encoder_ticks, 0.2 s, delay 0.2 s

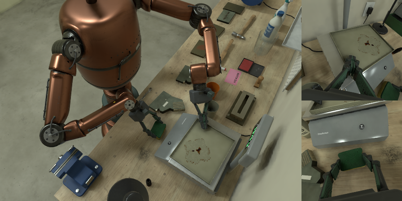R joints 25 58 -40 131 -151 75 55, 474 -194 932, 61 10 -78, 16 -99 0, 79. L joints 76 35 -73 78 -111 41 21, 690 -89 1029, 49 -49 -72, -70 -71 1, 0. Torso joints 496. Camera 777 -617 1979, -34 44 -83, 83 56 -4
2328,2710,1595,3542,328,2906,2676,79,2914,2443,1212,2938,782,2518,2283,0,496

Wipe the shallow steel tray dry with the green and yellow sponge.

2329,2708,1595,3539,329,2905,2675,77,2911,2443,1211,2924,791,2517,2266,0,495
